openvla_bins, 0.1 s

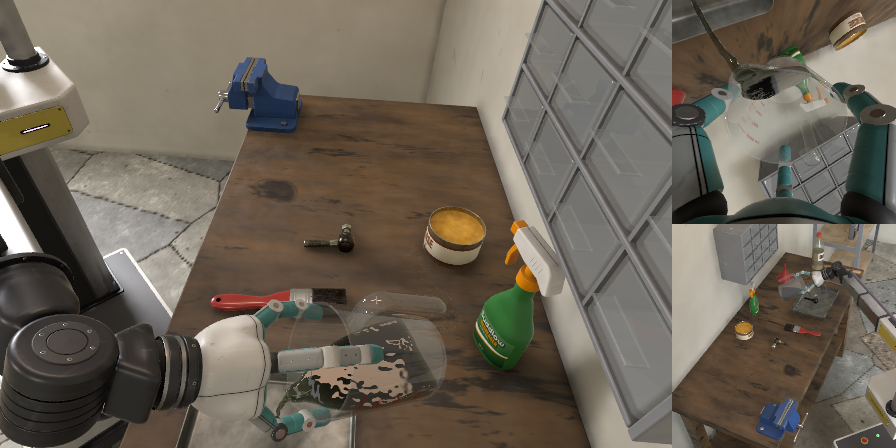R -5 146 463, 81 13 57, 21 -97 -8, 110, tips 0 -62 147, 55 33 147, -54 32 147. Camera 604, 4 -72 -69

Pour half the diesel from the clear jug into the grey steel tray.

128 126 126 129 130 126 171 128 128 128 128 128 128 128 128 128
